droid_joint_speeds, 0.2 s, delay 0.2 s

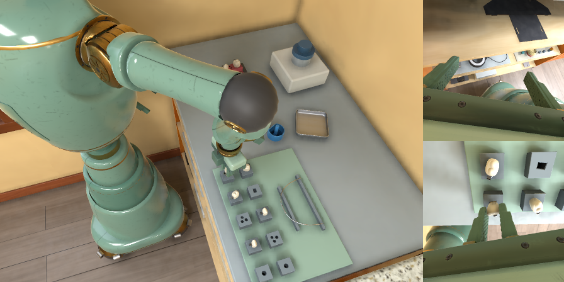R joints -1 107 -62 131 59 -37 85, 151 -450 947, 0 0 -100, -36 -93 0, 19. L joints -12 21 -36 97 -143 39 -54, 267 32 804, 32 -69 -65, -86 -50 11, 110. Torso joints 462. Base. Camera -229 -713 1787, 42 36 -83, 64 -77 -1

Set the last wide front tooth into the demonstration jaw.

[0.01, 0.16, 0.02, 0.09, 0.09, 0.07, -0.06, 1.00, 0.00, 0.00, 0.00, 0.00, 0.00, 0.00, 0.00, 0.00, 0.000, 0.000, 0.000, 0.00]
